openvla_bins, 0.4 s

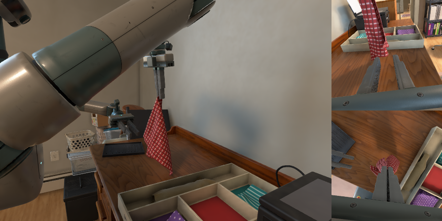R -20 -61 795, 7 96 28, 72 14 -67, 2. L -155 111 918, 57 42 -70, -80 9 -60, 30. Base. Camera 423, 2 -98 -18

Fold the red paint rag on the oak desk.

128 128 128 128 128 128 1 128 128 128 128 128 128 61 128 128 128
